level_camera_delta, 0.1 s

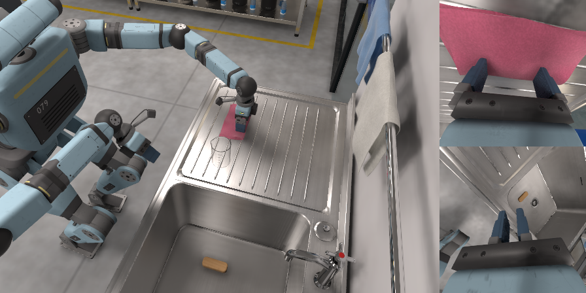R -211 795 634, 61 79 -7, 57 -50 -65, 17. L 100 921 915, 0 100 0, 30 0 95, 88. Camera 1831, 0 76 65, 100 0 0

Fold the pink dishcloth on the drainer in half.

R500500500500500500500 L499503501500500500490
